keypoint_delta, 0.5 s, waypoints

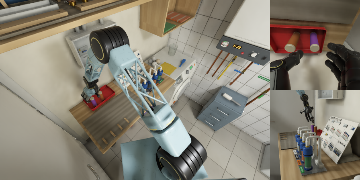R -397 868 618, -29 95 15, -67 -9 -74, 70, tips 0 -47 176, 30 45 178, 0 46 178, -30 45 178. Camera 1045, 0 78 62, 100 0 0

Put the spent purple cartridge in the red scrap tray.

R544419444552505468554517477t500499500i500500501m500500500r500500500
